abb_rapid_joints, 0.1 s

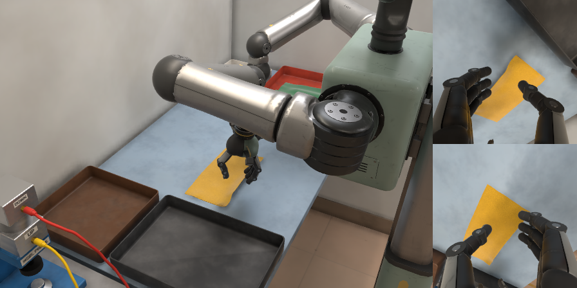R joints 95 52 -111 120 -70 -11 -58, 463 -241 109, 11 2 -99, -82 -56 -10, 47, tips 0 -33 145, 23 32 146, 0 32 147, -23 32 147. L joints 96 2 -111 111 -72 -7 53, 392 -34 104, 11 2 -99, 82 56 10, 48, tips 0 33 145, 23 -32 147, 0 -32 147, -23 -32 147. Torso joints 776. Base. Camera -63 920 933, 40 -72 -56, -88 -48 0
T_ROB_R: MoveAbsJ [95.3,51.7,-111.0,119.6,-69.8,-10.9,-58.4], vmax, fine, tool0;
T_ROB_R: g_MoveTo 47.3;
T_ROB_R: Set_thumb [0.0,-33.0,145.3];
T_ROB_R: Set_index [23.0,31.9,146.4];
T_ROB_R: Set_middle [0.0,32.0,146.5];
T_ROB_R: Set_ring [-23.0,31.9,146.8];
T_ROB_L: MoveAbsJ [96.1,1.7,-110.6,111.1,-71.8,-7.3,52.7], vmax, fine, tool0;
T_ROB_L: g_MoveTo 47.6;
T_ROB_L: Set_thumb [0.0,33.3,145.3];
T_ROB_L: Set_index [23.0,-31.9,146.6];
T_ROB_L: Set_middle [0.0,-32.0,146.6];
T_ROB_L: Set_ring [-23.0,-31.9,146.9];
Set_torso [776.3];
Set_base [0.0,0.0,0.0];

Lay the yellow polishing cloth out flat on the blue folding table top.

T_ROB_R: MoveAbsJ [95.2,47.1,-110.8,113.6,-70.3,-6.6,-67.7], vmax, fine, tool0;
T_ROB_R: g_MoveTo 49.2;
T_ROB_R: Set_thumb [0.0,-33.7,145.2];
T_ROB_R: Set_index [23.0,32.0,146.3];
T_ROB_R: Set_middle [0.0,32.2,146.4];
T_ROB_R: Set_ring [-23.0,32.1,146.7];
T_ROB_L: MoveAbsJ [94.4,1.1,-109.2,107.1,-72.2,-4.8,57.8], vmax, fine, tool0;
T_ROB_L: g_MoveTo 49.7;
T_ROB_L: Set_thumb [0.0,34.9,145.3];
T_ROB_L: Set_index [23.0,-32.0,146.6];
T_ROB_L: Set_middle [0.0,-32.2,146.5];
T_ROB_L: Set_ring [-23.0,-32.1,146.8];
Set_base [-0.1,0.1,0.0];
